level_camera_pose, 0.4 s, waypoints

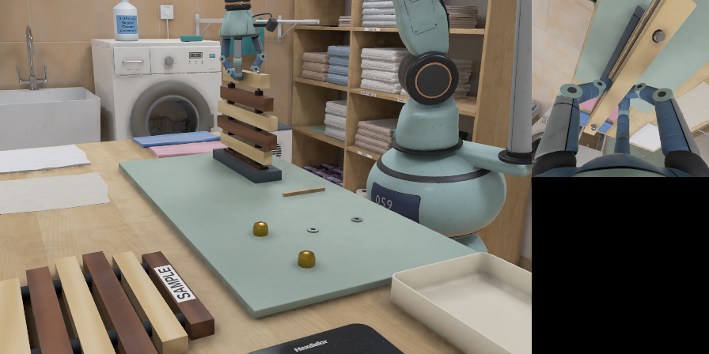R -54 122 1281, 6 100 3, -89 7 -45, 15, tips 0 -22 147, 6 10 141, -6 10 141. Base. Camera 363, 0 28 96, 100 -1 0
R486530570506600503411507455015t500500500i500500500m500500500 B500500500

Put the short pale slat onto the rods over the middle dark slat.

R486532570506600503411506455000t500518492i495490495m505490495
